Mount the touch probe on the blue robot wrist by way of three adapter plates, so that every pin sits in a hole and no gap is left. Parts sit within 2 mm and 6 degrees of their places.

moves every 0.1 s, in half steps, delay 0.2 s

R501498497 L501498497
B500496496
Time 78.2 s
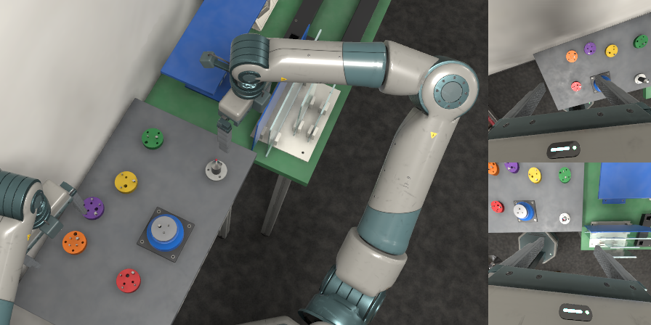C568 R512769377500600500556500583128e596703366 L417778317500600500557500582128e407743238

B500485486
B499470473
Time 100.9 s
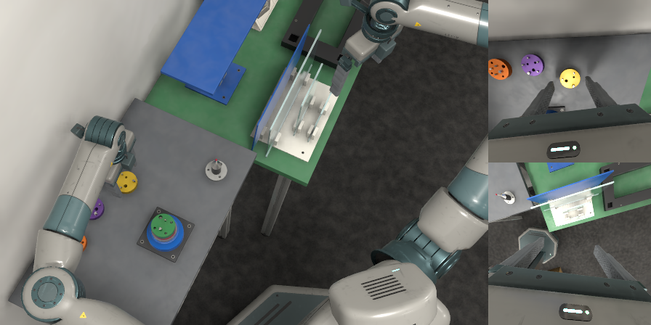C568 R576769410500600500575500566128e655703378 L439831367500600499533501594080e422764284

hold
hold
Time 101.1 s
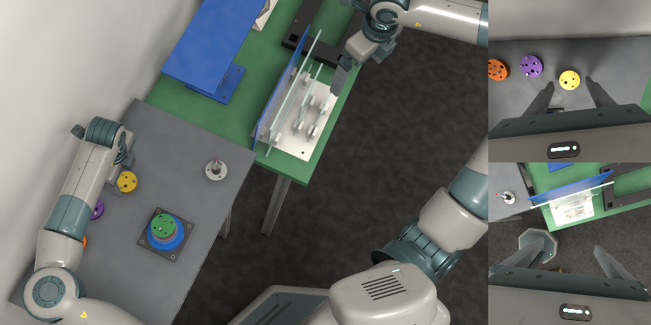C568 R577769410500600500575500566128e656703378 L438833368500600500532501595080e423765284

hold
L499508498
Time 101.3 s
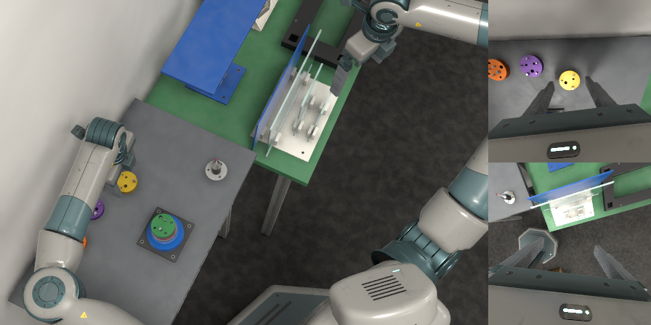C568 R577769410500600500575500566128e656703378 L438833368500600500532500595080e423765284

L499518498
L499530498
L499534498
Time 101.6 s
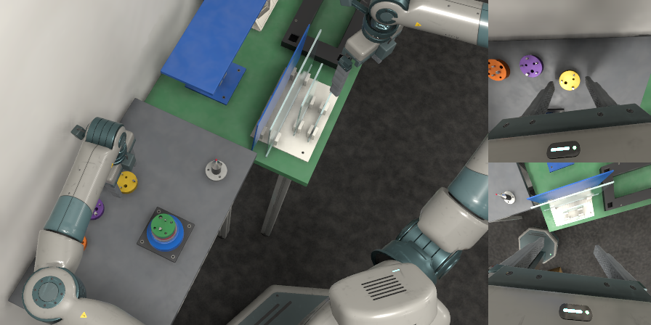C568 R577769410500600500575500566128e656703378 L438833368500600500532500595080e423765284

L499530498
L499524498
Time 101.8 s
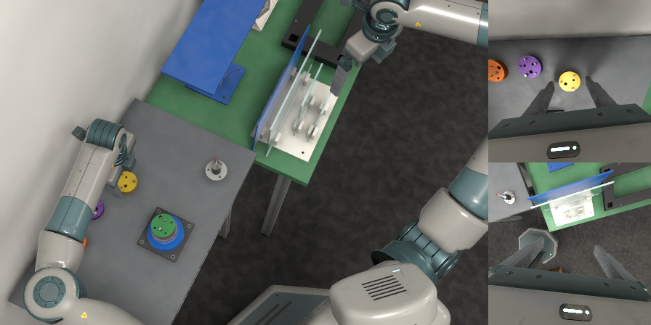C568 R577769410500600500575500566128e656703378 L438836368500600500532500595080e423767284

hold
hold
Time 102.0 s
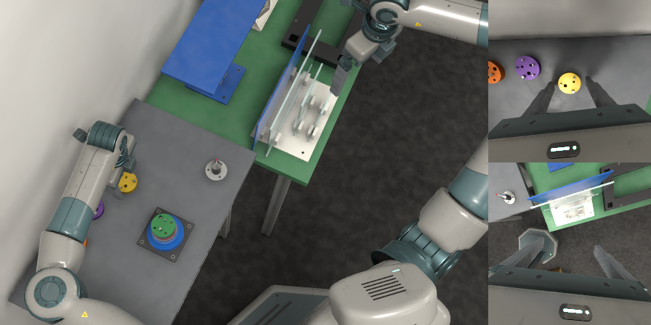C568 R577769410500600500575500566128e655703378 L438839368500600500532500595080e423768284

hold
L500498496502500499466
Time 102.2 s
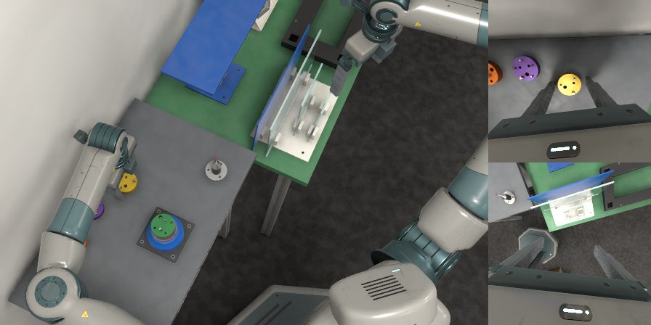C568 R577769410500600500575500566128e655703378 L438840368500600500532500595080e423769284

hold
hold
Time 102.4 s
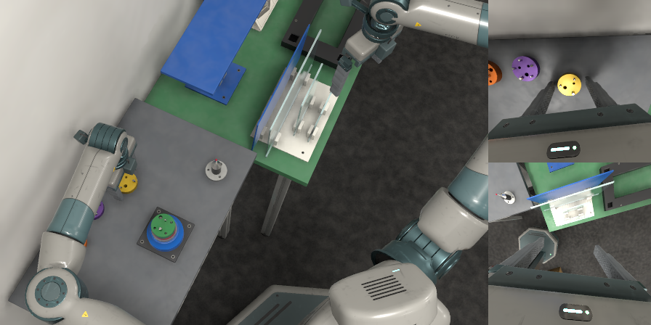C568 R577769410500600500575500566128e655703378 L438840368500600500532500595080e423769284

hold
hold
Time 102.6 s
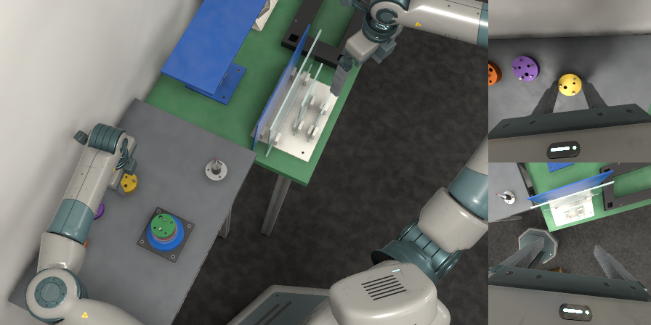C568 R577769410500600500575500566128e655703378 L438840368500600500532500595057e422769284

hold
L501486497500502500500
L502470495500506500500
L512442486500512500500
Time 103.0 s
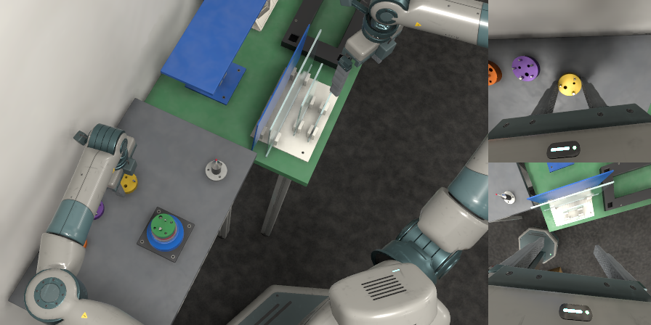C568 R577769410500600500575500566128e656703378 L438840368500600500532500595057e422769284

L522416474500518500500
L535398455500524500500
